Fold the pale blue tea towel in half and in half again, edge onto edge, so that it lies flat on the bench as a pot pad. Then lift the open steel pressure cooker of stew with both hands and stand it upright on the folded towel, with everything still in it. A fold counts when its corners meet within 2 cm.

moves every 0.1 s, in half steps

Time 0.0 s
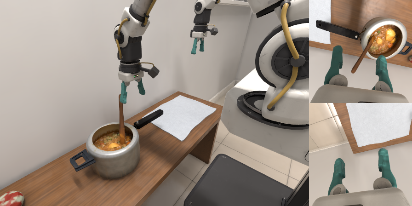C529 R561544464500600500433500426072e604453410 L486564376500600500433500426072e532458342

R501498498500500500497 L501498498500500500497
R505508497 L509504502
R512524492500500500491 L522514505500500500491
R521552484 L541530511
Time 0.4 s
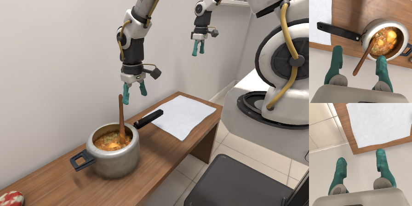C529 R562546463500600500433500426063e604454410 L488565376500600500433500426072e532458343

R531576476500500500494 L560544516500500500485
R537594471 L573556519
R540598471502500501493 L579558522500500500493
R540600471 L579558522
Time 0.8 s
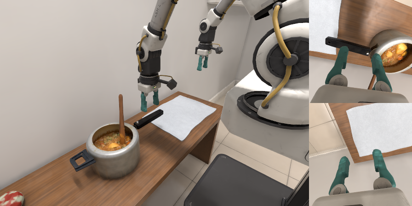C529 R569566458500600500433500426050e602456414 L502577381500600499433500426050e533460348

R540598471500500500494 L579556522502500501494
R540596471 L577558520
R539596470500500500494 L577560520501500498494
R537596471 L574566521501500498500
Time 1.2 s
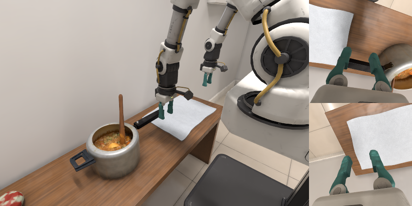C529 R577586452500600499433500426038e597463422 L518589385500600500433500426038e536465357

R537594471502500501494 L574572521500500500494
R537590471 L573576519
R536588473 L571578518
R531576476 L560568516503500500500
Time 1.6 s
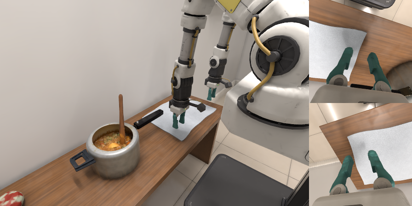C529 R583602448500600500433500426032e593474432 L530603389500600499433499426032e540476370

R523556482 L545552512
R515530489 L528530508
R505512494501500498497 L512512502502500501497
hold
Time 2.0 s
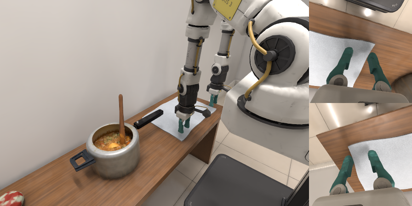C529 R586611445500600500433500426032e592481436 L536611390500600500433500426032e543482376

R498498499500500500500 L498498499500500500500
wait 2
L501498498
hold
R501498498
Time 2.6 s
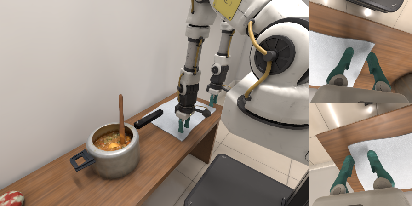C529 R586611445500600500433500426029e592481436 L536611391500600500433500426029e543482376

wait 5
R500496497 L500498497
hold
hold
hold
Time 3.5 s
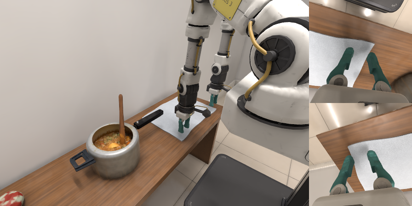C529 R586610445500600500433500426029e592481436 L536611390500600500433500426029e543482376

R500510500 L500510497
R498524499 L500524497
R500538497 L500538497
R500542497 L498542499
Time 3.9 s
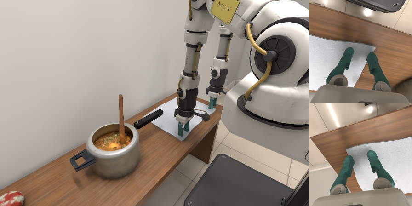C529 R586616445500600500433500426029e591485438 L536616390500600500433500426029e542486377

R500534497 L500534497
R498522499 L500522497
R500508500 L500510497
R501504498
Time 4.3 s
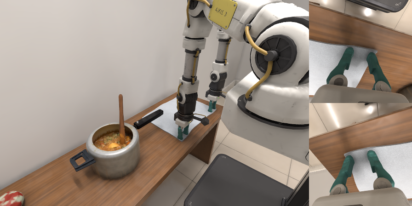C529 R586620445500600500433500426029e589490439 L536620390500600500433500426029e541490379

hold
hold
R498502496500500500490 L502502501500500500490
R497502495500500500490 L503502503500500500490
R495502493500500500490 L506502505500500500490
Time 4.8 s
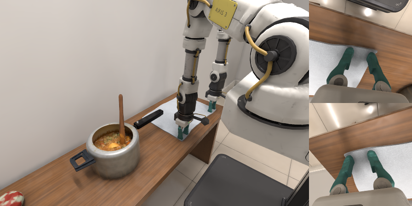C529 R585620445500600500433500426029e589490439 L536620390500600500433500426028e541491379

R494502492 L506502505
R496502492500500500490 L505502504500500500490
R496502492500500500491 L506502505500500500491
R496502492500500500490 L506500505500500500495
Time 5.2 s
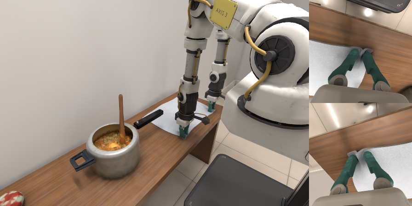C529 R584620443500600500433500426010e588490438 L538620392500600500433500426009e542491380

R495502493500500500493 L506500505
R495500493500500500495 L505500504500500500495
R494500492500500500495 L505500504
L503500503
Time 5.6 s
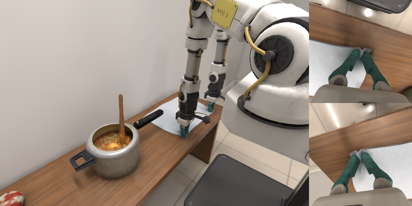C529 R583620442500600500433500426003e587490437 L538620393500600500433500426003e543491380

hold
hold
L501500498500500500490
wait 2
R504484498 L503484500
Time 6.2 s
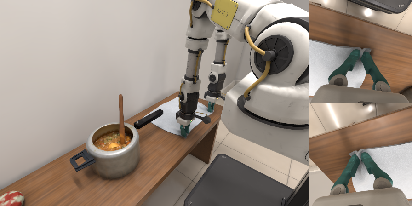C529 R583620442500600500433500426003e586490437 L539620393500600500433500425003e544491380

R506464500 L506464500
R508438499 L508440499
R511420499 L513420500
R517404499 L518406500
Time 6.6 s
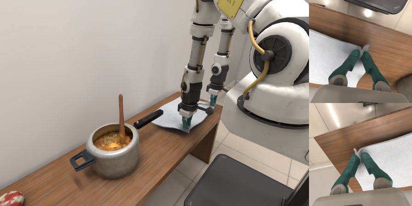C529 R585607442500600500433500426003e590480434 L540607393500600500433500426003e546481377

R523396498 L524396499
R527390499 L527390499
R528390498 L528390498
R528388498 L528388498
